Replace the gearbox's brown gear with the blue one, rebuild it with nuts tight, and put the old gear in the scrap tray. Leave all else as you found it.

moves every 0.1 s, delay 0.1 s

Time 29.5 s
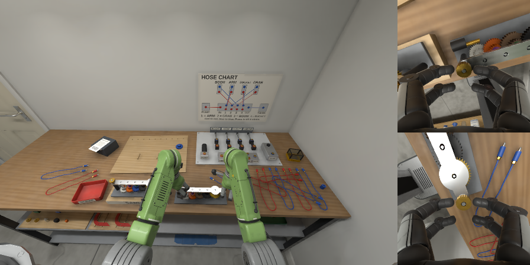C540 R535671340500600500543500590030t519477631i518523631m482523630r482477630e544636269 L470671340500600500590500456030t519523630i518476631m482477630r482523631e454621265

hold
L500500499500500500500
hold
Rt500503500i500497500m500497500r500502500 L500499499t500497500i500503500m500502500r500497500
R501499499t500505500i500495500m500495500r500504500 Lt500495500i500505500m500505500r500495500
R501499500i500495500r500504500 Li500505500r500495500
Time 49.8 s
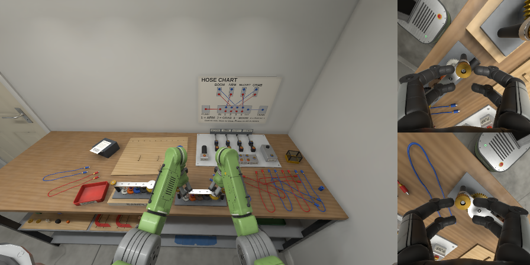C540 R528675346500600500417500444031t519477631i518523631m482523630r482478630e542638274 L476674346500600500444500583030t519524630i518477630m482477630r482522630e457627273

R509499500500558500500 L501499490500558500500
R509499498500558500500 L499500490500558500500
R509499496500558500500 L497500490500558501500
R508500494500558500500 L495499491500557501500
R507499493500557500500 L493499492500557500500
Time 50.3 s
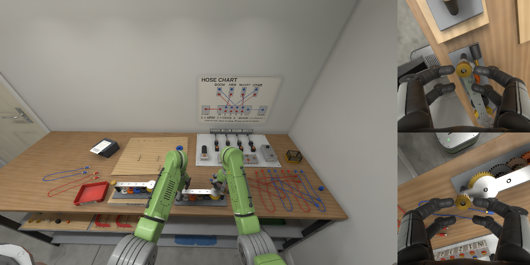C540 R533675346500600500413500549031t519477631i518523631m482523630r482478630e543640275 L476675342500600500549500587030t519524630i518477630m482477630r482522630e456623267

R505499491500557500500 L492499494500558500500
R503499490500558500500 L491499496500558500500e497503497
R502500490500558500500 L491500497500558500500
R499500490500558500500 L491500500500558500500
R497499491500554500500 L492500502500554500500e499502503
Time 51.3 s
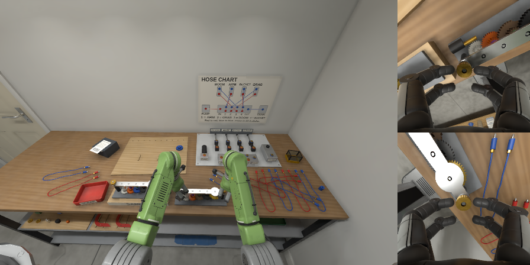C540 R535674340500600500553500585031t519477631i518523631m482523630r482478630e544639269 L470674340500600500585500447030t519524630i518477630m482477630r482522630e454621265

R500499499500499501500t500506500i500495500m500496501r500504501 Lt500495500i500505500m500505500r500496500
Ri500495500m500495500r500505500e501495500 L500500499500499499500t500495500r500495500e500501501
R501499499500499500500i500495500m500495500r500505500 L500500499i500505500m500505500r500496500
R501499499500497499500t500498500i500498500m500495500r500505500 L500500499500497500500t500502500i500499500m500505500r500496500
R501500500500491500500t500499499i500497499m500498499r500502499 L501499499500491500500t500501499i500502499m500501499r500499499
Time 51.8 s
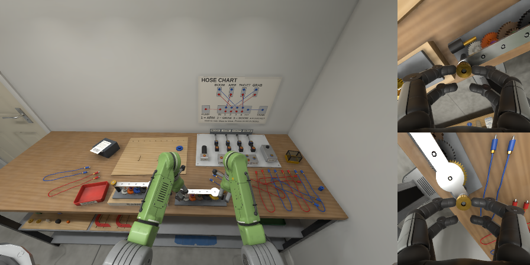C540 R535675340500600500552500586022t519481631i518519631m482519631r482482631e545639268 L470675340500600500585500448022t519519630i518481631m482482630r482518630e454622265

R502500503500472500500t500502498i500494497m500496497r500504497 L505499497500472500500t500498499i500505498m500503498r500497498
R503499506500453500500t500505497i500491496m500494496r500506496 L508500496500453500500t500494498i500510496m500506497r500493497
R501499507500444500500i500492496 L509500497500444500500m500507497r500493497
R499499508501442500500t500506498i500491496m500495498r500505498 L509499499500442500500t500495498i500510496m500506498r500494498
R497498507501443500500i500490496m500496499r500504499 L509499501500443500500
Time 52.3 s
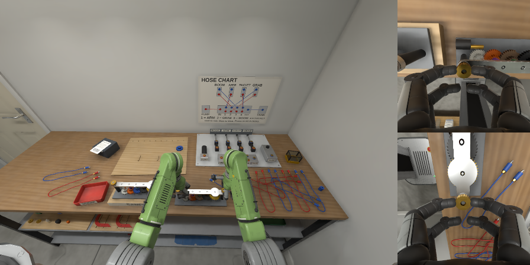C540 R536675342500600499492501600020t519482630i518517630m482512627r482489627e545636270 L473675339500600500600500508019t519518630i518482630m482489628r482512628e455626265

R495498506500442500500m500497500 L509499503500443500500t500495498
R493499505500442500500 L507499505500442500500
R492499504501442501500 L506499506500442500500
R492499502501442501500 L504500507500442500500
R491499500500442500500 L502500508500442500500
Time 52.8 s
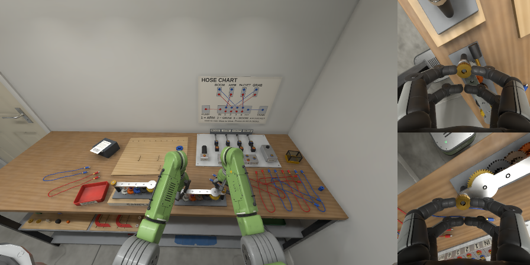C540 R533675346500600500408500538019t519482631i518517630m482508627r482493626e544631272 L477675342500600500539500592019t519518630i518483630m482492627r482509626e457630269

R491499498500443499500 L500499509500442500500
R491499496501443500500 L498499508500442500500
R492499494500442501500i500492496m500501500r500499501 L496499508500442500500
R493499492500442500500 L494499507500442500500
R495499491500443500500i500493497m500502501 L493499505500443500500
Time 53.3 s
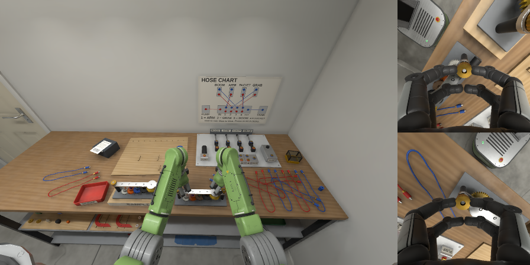C540 R528675346500600500424500435019t519482631i518517631m482508627r482492627e542627271 L476675347500600500435500576019t519518630i518483630m482492627r482509626e458634275

R497499491500443500500r500499501 L491499503500443500500
R499500490500443500500 L491499501500443500500
R500500489500442500500i500492496m500499500 L490500500500442500500
R502499490500442500500 L491500497500442500500
R505499491500443500500i500491496r500501499 L491499495500443500500
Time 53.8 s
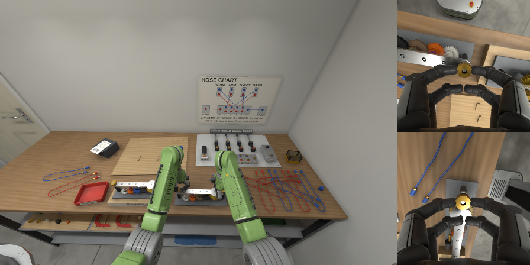C540 R527675341500600500523500403019t519482631i518517631m482510628r482491628e543623266 L471675348501600500403501477019t519518630i518483630m482492627r482509626e457639277

R506500492500443500500 L492500493500443500500
R507499494500443500500i500492497e503501495 L494500492500443500500
R508499495500442500500m500501500r500499500 L496499490500442500500
R509500497500442500500e503503498 L498499490500442500500
R509499500500442500500t499504498r500499501 L500499490500442500500
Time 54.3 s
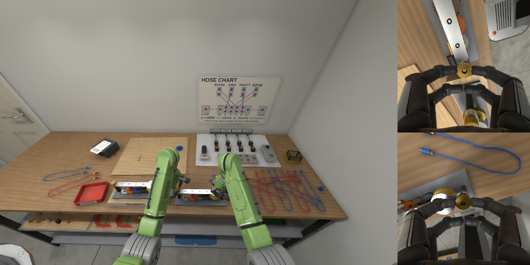C540 R530674338500600500597500476020t519482631i518517631m482509627r482492627e544621262 L468674345500600501476501403019t519518630i518483630m482492627r482509626e455640274

R508499502500446500500i500492496e502501503 L502500491500446500500
R505500501500466500500t500506497i500491495m500499499r500501499e501503502 L502500494500467500500
L501500497500489500500
Ri500491496 Le499485497
Rr500501500 L500499499500500500500
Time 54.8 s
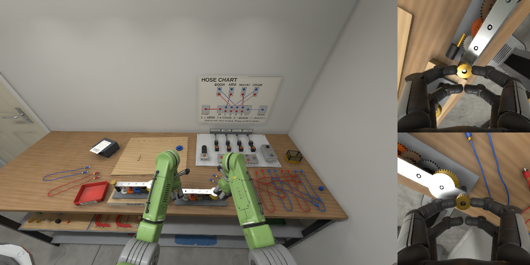C540 R533674338500600500588500548019t519482631i518517631m482509627r482492627e545622263 L468674342500600501547501412019t519518630i518483630m482492627r482509626e455640271

hold
hold
R499492499 L500492499
R500483499 L501483499500501500500
R505475496500503500500 L506475499500505500500
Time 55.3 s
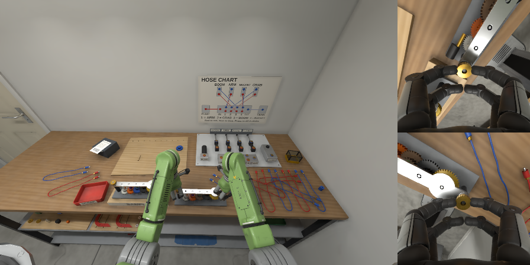C540 R533673338500600500588500547019t519482630i518517631m482509627r482492627e545621263 L468673342500600500548500412019t519518630i518483630m482492627r482509626e455638271

R511474494500507500500e503494499 L512473500500512500500e502485502
R522492490500516500500e505506493 L524488502500525500500
R533516486500525500500 L534508504499535500500
R537527485499529500500 L529521504500530500500
R535529486499527500500 L518525502500518500500
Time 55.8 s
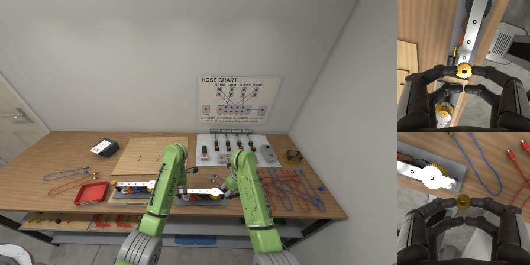C540 R543668335499600500597501526019t519482631i518517631m482509627r482492627e548622259 L478667343500600500514500401019t519518630i518483630m482492627r482509626e459631274

R523535490500518499500 L507521500500508499500t500494497i500508497
R509540494500508499500 L501513499501502499500
R502541497 L498506498
R500538498
R499526500
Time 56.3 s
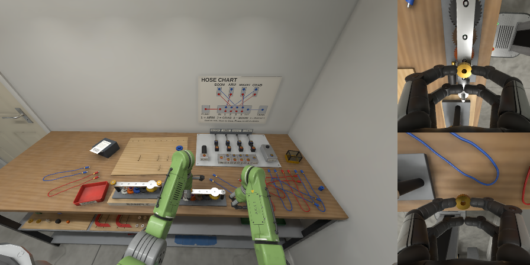C540 R553688330499600499600501497019t519482631i518517631m482509627r482492627e549632254 L483676344500600500497500400019t519518630i518483631m482492627r482509626e460636274

R499515500
R500506499
R500502498501500500500
hold
hold
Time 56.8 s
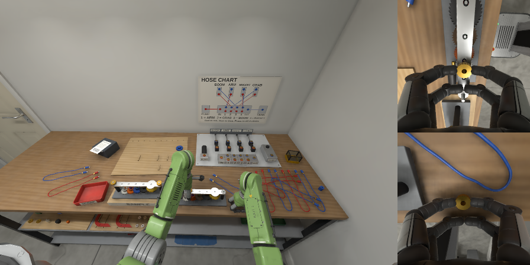C540 R553696330500600500600500498019t519482630i518517631m482509627r482492627e549635253 L483676344500600500497500400019t519518630i518483631m482492627r482509626e459637274

Rt500504498i500493497r500499500 Lt500496498i500507497
Rt500501499i500498499r500499500 Lt500499499i500502499
Rt500499500i500501500m500501500 Lt500501500i500499500m500499500r500501500
Rt500499500i500501500m500502500r500499500 Lt500501500m500498500r500502500
Rt500498500i500502500m500503500r500498500 Lt500502500i500498500m500497500r500503500
Rt500498500i500502500m500503500r500497500 Lt500502500i500498500m500497500r500503500
Rt500494500i500506500m500508501r500492501 Lt500506500i500494500m500492501r500508501
Rt500490502i500512500m500515503r500484503 Lt500510502i500490500m500485503r500515503
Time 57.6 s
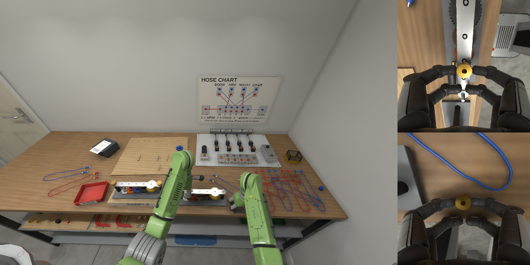C540 R553697330500600500600500498024t519479630i518519631m482511627r482490627e549635253 L483676344500600500497500400024t519521630i518480631m482489627r482511626e459637274

Rt500488502i500518502m500518503r500481503 Lt500507501i500492500m500485503r500514503
Rt500492501i500517501m500514502r500485502 Li500496500r500510503
Rt499494500i500506500m500509501r500491501 Lt500500499r500505501
Ri500502501m500504501 Lt500499499m500497501r500503501
Rt500499500i500499501
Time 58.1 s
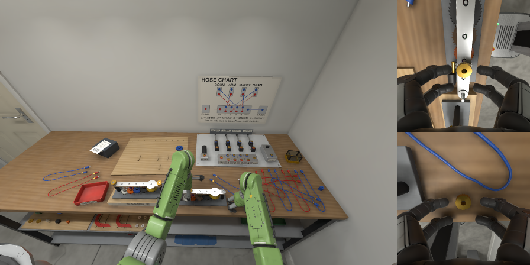C540 R553696330500600500600500498053t519467632i518536631m482530630r482470630e549635253 L483676344500600500497500400041t519529631i518472631m482474630r482526630e460637274

Rt500502499i500498501
R499499499i500498501
R499493499i500498501
R499485499i500498501
R500473500i500497499 L502495499
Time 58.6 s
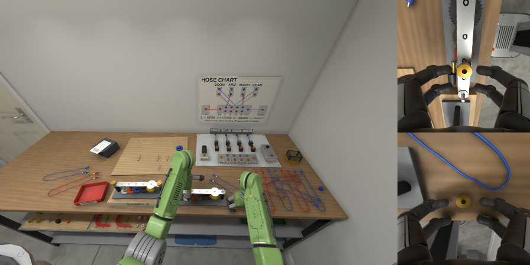C540 R553694330500600500600500498051t518468630i518534632m482531631r482469630e549635253 L483676344500600500497500400040t519528630i518472631m482472630r482528631e459637274

R500464500500502500500 L506492499
R502464502500510500500 L516494498
R503468506499521500500i500500499 L526498498
R504476509499536500500 L532499499
R505483511499547500500 L533500499
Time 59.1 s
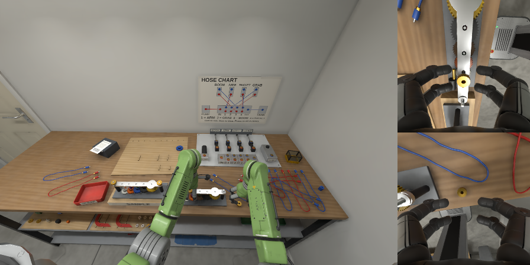C540 R554677332500600500597501474048t518468630i518532631m482531631r482469630e549629256 L492674344500600500497500400040t519528630i518472631m482472630r482528631e462635276

R505487512499552500500 L526505499
R505487513500553500500 L516510498
R505487512500553500500 L506511498
R504487511500551500500 L500509498
R503490508500540499500
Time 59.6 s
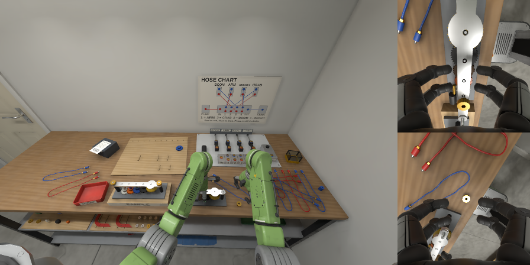C540 R557670339499600500532500405048t518468630i518532631m482531631r482469630e550629264 L501678343500600500497500400040t519528630i518472631m482472630r482528631e467637277

R502493506500526499500
R501496503500513500500
R500499500500504500500 L500500499
hold
hold
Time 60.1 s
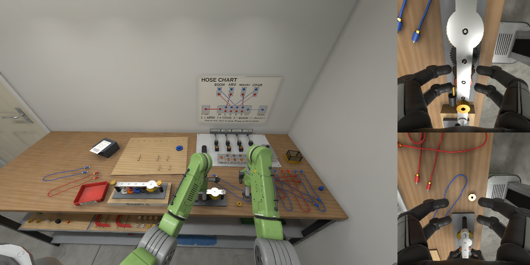C540 R558668342500600500497500400048t518468630i518532631m482531631r482469630e551629268 L501679343500600500497500400040t519528630i518472631m482472630r482528631e467637277

hold
hold
L499499499
L498499499
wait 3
Lt500494500i500505500m500505500r500495500
hold
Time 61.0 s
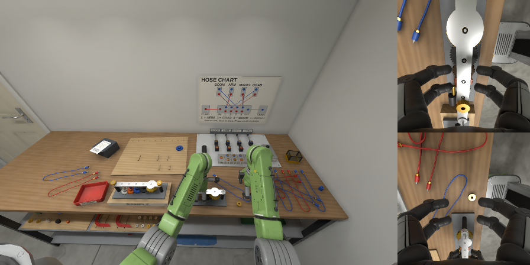C540 R558668342500600500498500400048t518468630i518532631m482531631r482469630e551629268 L501679343500600500497500400040t519528630i518472631m482472630r482528631e467637277

Li500505500m500505500r500495500
Li500505500m500505500r500495500
Lt500499500i500505500m500505500r500495500
Lt500499500i500505500m500505500r500495500
Lt500497500i500505500m500505500r500495500
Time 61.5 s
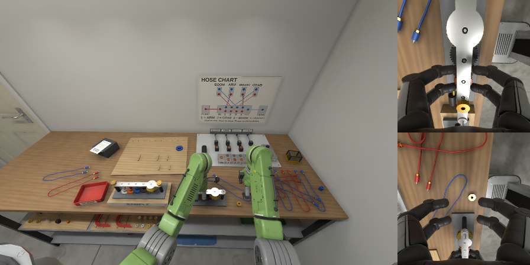C540 R558668342500600500498500400048t518468630i518532631m482531631r482469630e551629268 L501679343500600500497500400025t519522630i518480631m482480630r482520630e467637277

Lt500497500i500505500m500505500r500498500
Lt500496500i500500499m500499500r500501500
Lt500501500i500501499m500501499r500499499
Lt500496497i500510495m500509495r500490495
Lt500491494i500519490m500518490r500482490
Lt500486492i500523485m500523486r500477486
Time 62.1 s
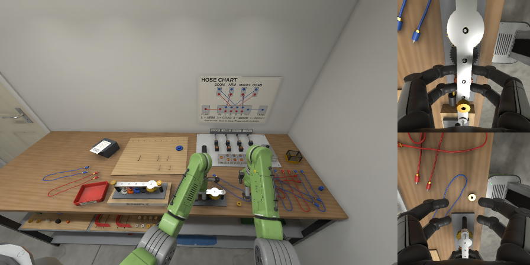C540 R558668342500600500498500400048t518468630i518532631m482531631r482469630e551629268 L501679343500600500497500400021t519519630i518482631m482482630r482519630e467637277

L500499499i500522486m500521487r500478487
Li500521487m500521488
Lt499488494i500521488
hold
hold
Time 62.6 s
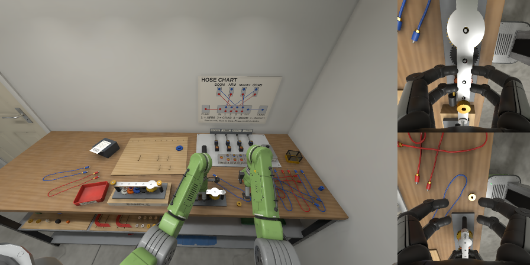C540 R558668341500600500498500400048t518468630i518532631m482531631r482469630e551629268 L501679343500600500497500400017t519518629i518484630m482484629r482518630e467637277

hold
hold
L500498499
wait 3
L500493498
L500486498
L500479499
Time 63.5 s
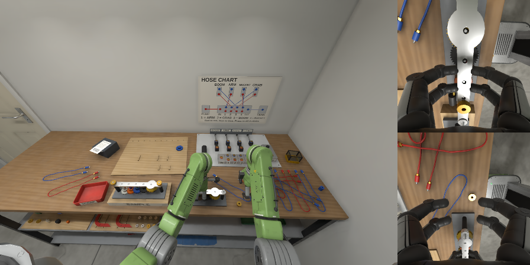C540 R558668341500600500498500400048t518468630i518532631m482531631r482469630e551629268 L501678343500600500498500400017t518518629i518484630m482484629r482518630e467637277

L499473499
L498468499
R498499498 L495468499
R493499499 L482473499
R485499499 L468480500
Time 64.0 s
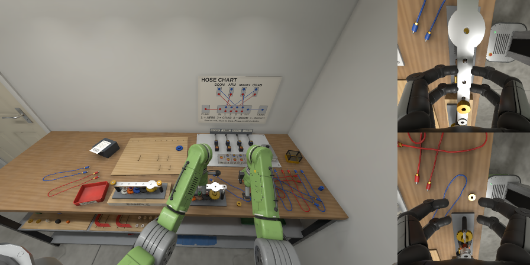C540 R558668341500600500498500400048t518468630i518532631m482531631r482469630e551629268 L500664343500600501497501400017t518518630i518484630m482484629r482518630e467629278

R471499500 L456489500
R458499500 L449496500
R451499500 L446499501
R449499500 L446499501
R451500499 L446499501
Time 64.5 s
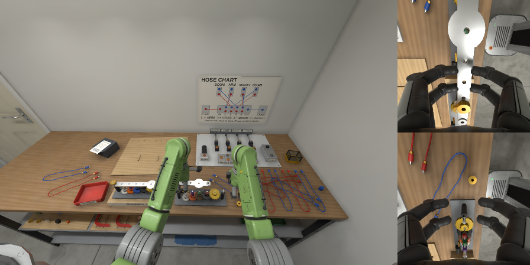C540 R541668342501600500498500400048t518468630i518532631m482531631r482469630e546630269 L478659344501600500497501400017t518518630i518484630m482484629r482518630e458625274

R456499499 L447500501t501487492m500520489
R469500499 L447500501
R481500499 L449499500
R491500499 L454499500
L461499500
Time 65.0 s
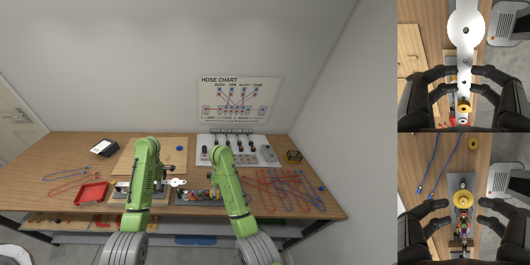C540 R521668342501600500498500400048t518468630i518532631m482531631r482469630e540630272 L449659345501600500497500400017t520518629i518484630m482484630r482518630e449624272

L473499500t499488494
L485499499
L493498499
L498498499
hold
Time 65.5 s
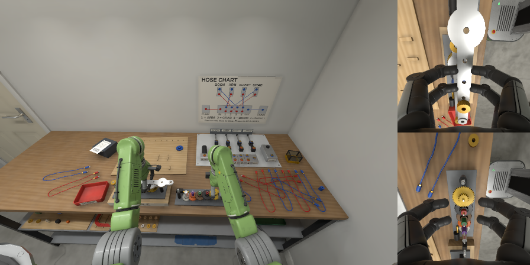C540 R520668342500600500498500400048t518468630i518532631m482531631r482469630e540630272 L435659345501600500497500400017t519518629i518484630m482484630r482518630e446623273

L501499499500500501500
hold
R501500499
R501507499
R501515499e501506498
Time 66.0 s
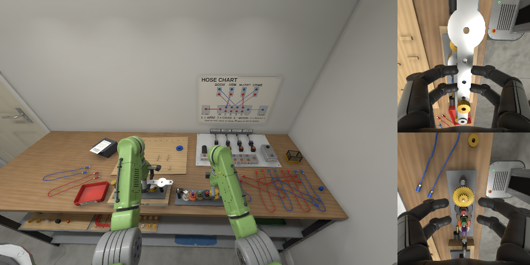C540 R520668342500600500498500400048t518468630i518532631m482531631r482469630e540630272 L435659345500600500497500400017t519518629i518484630m482484630r482518630e446623273

R501525500e502510496
R501531500
R501526499501501501500
R501515499
R501507498
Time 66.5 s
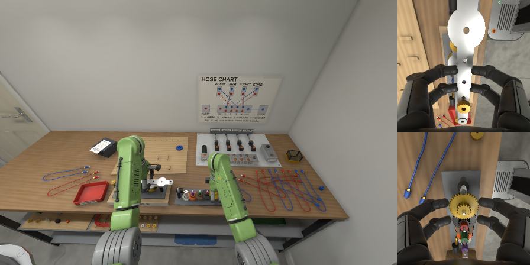C540 R520681343500600500497500400048t518468630i518532631m482531631r482469630e540635270 L435658345500600500497500400017t519518629i518484630m482484630r482518630e446622273

hold
hold
hold
Rt500502500i500497500m500497500r500503500
Rt500504500i500495500m500495500r500505500
Rt500504500i500495500m500495500
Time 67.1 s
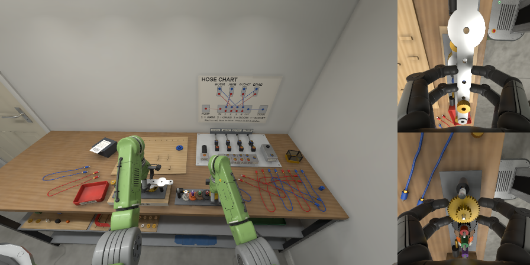C540 R521683342499600500497500400048t518468630i518532631m482531631r482469630e541636269 L435658345500600500497500400017t519518629i518484630m482484630r482518630e446622273

Rt500506500i500498500m500498500r500501500
Rt500504499i500496498m500496498r500504498
R500500499t500506497i500490496m500490496r500509496
Rt500509496i500486494m500486494r500513495
hold
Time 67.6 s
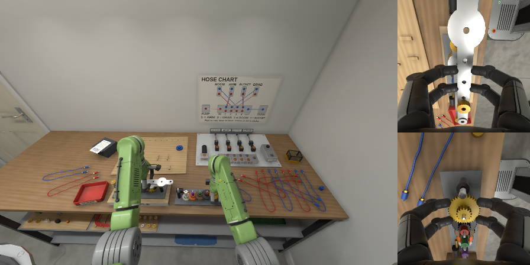C540 R520683343499600500497500400042t518471631i518529630m482529631r482472630e540636269 L435658345500600500497500400017t519518629i518484630m482484630r482518630e446622273

hold
R501492499
R501483499
R501470499
R502462502500502500500
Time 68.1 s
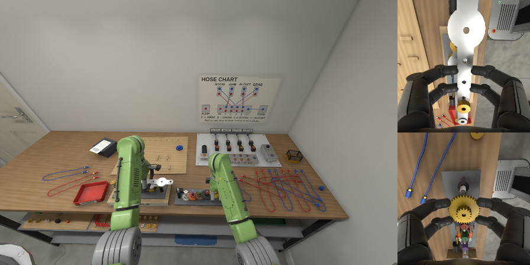C540 R521678342499600500497500400042t518471631i518529630m482529630r482472630e540635270 L435658345500600500497500400017t519518629i518484630m482484630r482518630e446622273

R510470513499513499500e500478517
R518484525499525500500e502483525
R525498535500534500500
R530508542500540500500
R532511545500542500500
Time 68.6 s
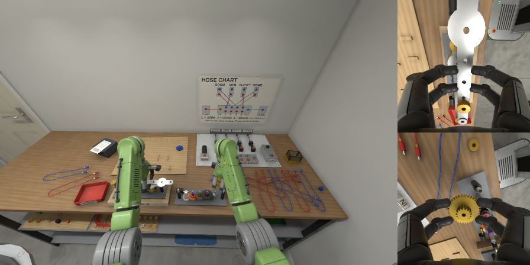C540 R529669355500600500457500410042t518471631i518529630m482529630r482473630e541628280 L435659346500600500497500400017t519518629i518484630m482484630r482518630e446623274

R531511543501542499500
R530511541502542499500
R529513539502541500500
R522523530502531500500
R514534519502519500500
